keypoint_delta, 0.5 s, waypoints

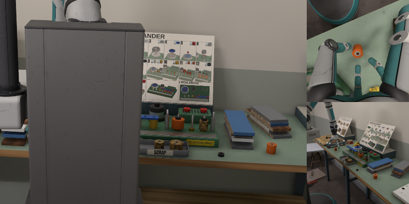R -301 625 1587, 0 100 0, -26 0 97, 63, tips 0 -40 146, 113 -36 129, 23 32 147, -23 32 146, -112 -37 129. Base. Camera 646, 2 31 95, 100 -5 0

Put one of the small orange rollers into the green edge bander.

R502509500497501511503501490t500507500i500500500m496494500r504494500l500500500 B500500500
